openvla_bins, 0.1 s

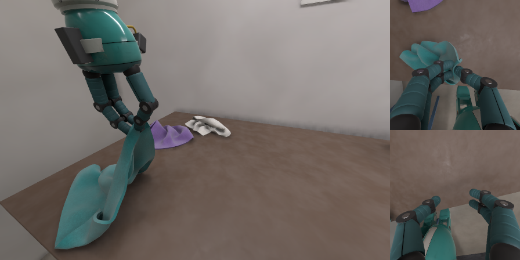R 416 -30 43, -1 90 43, 80 26 -54, 55, tips 0 -37 145, 12 35 147, -12 35 147. L -104 -10 228, 8 82 56, 94 12 -32, 0, tips 0 6 143, 12 -10 146, -12 -10 146. Base. Head 25 25. Camera 272, 0 -91 -42

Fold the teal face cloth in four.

128 128 128 128 128 128 111 128 128 128 128 128 128 128 128 128 132 120 125 129 117 120 0 128 128 128 128 128 128 128 128 128 128 128 128 128 128
